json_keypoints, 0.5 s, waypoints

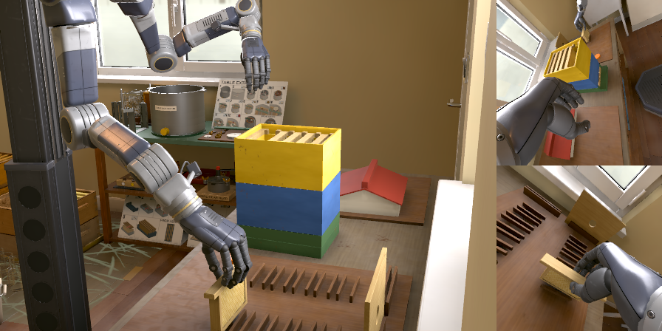R 423 -439 118, 6 4 -100, 97 -25 5, 15, tips 15 31 124, 20 61 125, 4 61 125, -13 61 121, -27 57 109. L 401 314 349, 0 0 -100, -23 97 -1, 33, tips 15 -23 125, 21 -71 125, 4 -71 125, -12 -71 121, -27 -73 109. Base. Camera 557 -1384 605, -9 95 -28, 100 9 -2
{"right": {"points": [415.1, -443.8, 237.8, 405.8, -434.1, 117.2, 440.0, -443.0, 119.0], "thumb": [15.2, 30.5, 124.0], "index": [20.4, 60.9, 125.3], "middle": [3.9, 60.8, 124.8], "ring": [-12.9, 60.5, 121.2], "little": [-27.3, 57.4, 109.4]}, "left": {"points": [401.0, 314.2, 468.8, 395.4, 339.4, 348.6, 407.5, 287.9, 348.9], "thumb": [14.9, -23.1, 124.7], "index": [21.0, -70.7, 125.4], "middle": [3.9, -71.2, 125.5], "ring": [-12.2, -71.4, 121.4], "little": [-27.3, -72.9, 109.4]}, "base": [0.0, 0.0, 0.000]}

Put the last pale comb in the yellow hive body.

{"right": {"points": [417.3, -428.8, 358.8, 415.3, -420.8, 238.6, 434.9, -426.0, 239.7], "thumb": [15.9, 44.4, 120.2], "index": [20.1, 52.3, 122.6], "middle": [4.1, 56.7, 123.1], "ring": [-12.7, 58.7, 121.1]}, "left": {"points": [400.8, 314.8, 468.7, 395.2, 339.6, 348.6, 407.2, 288.5, 348.9], "thumb": [15.0, -23.1, 124.8], "index": [20.9, -70.8, 124.7], "middle": [3.9, -71.3, 125.5], "ring": [-12.2, -71.5, 121.4], "little": [-27.4, -73.0, 109.4]}, "base": [-0.1, 0.1, 0.000]}
